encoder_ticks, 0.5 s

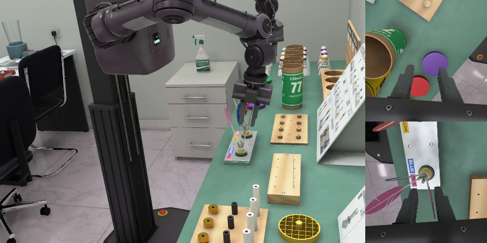R joints 107 21 -121 94 -70 25 62, 452 -106 132, -21 -3 -98, 97 12 -21, 24. L joints 127 63 -126 115 -81 13 84, 425 308 206, 0 0 -100, -81 -59 0, 36. Torso joints 728. Camera 771 -1191 618, -41 83 -38, 91 40 -11
3268,2287,671,3114,1250,2334,2759,24,3489,2768,614,3361,1130,2192,3005,36,728

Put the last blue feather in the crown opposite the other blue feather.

3341,2279,671,3098,1216,2409,2733,24,3488,2769,613,3362,1131,2191,3004,36,729
